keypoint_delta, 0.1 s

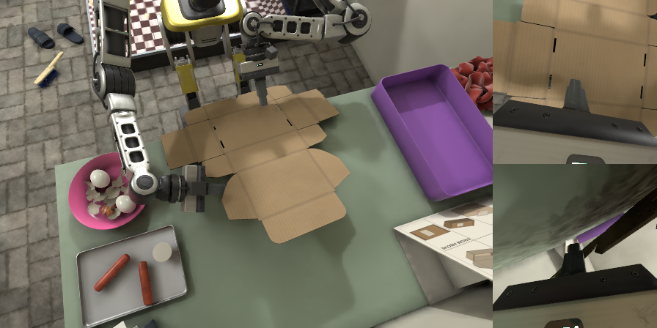R -13 648 173, 92 38 10, -1 -24 97, 0. L 81 664 454, 21 69 -69, -96 0 -29, 0. Base. Camera 1498, 4 94 35, 100 -4 0

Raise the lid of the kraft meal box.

R500500500500500500500500500 L511501475502495496502494496 B500500500
